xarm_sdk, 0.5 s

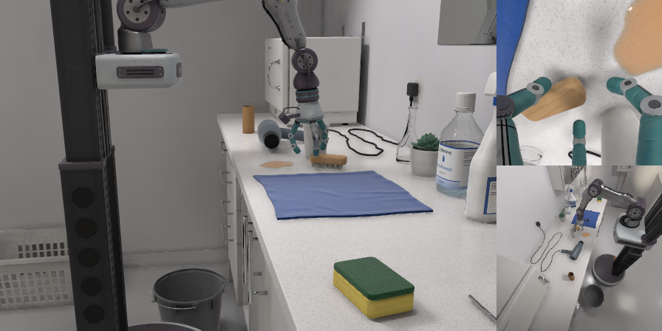R 486 -64 908, 10 -2 -99, -1 100 -2, 63, tips 0 -39 123, 33 19 123, -33 19 123. Camera 179 -1282 1178, 11 96 -24, 99 -11 -1
arm.set_servo_cartesian([485.7, -64.4, 908.0, -178.9, 6.0, -179.2])
arm.set_gripper_position(452)
arm.move_thumb(0.0, -38.7, 123.0)
arm.move_index(33.1, 19.1, 123.1)
arm.move_middle(-33.2, 19.1, 123.1)

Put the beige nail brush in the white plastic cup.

arm.set_servo_cartesian([488.1, -64.8, 884.8, -179.0, 6.0, -179.2])
arm.set_gripper_position(455)
arm.move_thumb(0.0, -39.2, 123.0)
arm.move_index(33.4, 19.6, 122.6)
arm.move_middle(-33.5, 19.6, 122.6)
